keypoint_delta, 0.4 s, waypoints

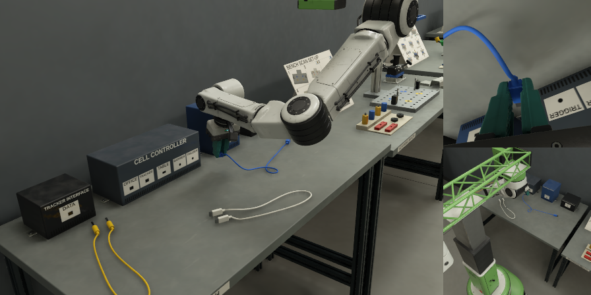R -32 546 1296, -16 94 30, -89 0 -46, 15. Base. Camera 629, -2 38 92, 100 5 0

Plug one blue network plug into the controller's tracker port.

R381496409463501485489501475 B500500500
